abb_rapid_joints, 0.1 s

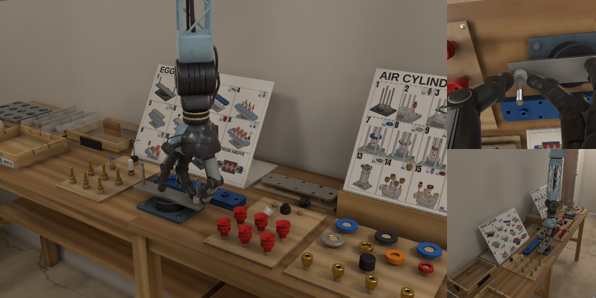R joints 12 76 3 102 -53 3 -37, 604 -88 849, 0 0 -100, 19 98 0, 17, tips 0 -22 176, 30 95 176, 0 18 178, -30 95 176. Torso joints 867. Base. Camera -279 -722 1381, 79 50 -36, 53 -85 -1
MoveAbsJ [11.8,76.0,2.7,102.3,-53.3,3.1,-36.8], vmax, fine, tool0;
g_MoveTo 16.6;
Set_thumb [0.0,-22.4,175.7];
Set_index [30.3,95.1,176.0];
Set_middle [0.0,17.5,177.6];
Set_ring [-30.3,95.1,176.0];
Set_torso [866.7];
Set_base [0.0,0.0,0.0];

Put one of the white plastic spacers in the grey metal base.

MoveAbsJ [11.7,76.3,2.6,102.1,-53.3,3.0,-36.8], vmax, fine, tool0;
g_MoveTo 2.1;
Set_thumb [0.0,-17.4,174.2];
Set_index [30.3,94.7,176.2];
Set_middle [0.0,10.1,175.2];
Set_ring [-30.3,94.7,176.2];
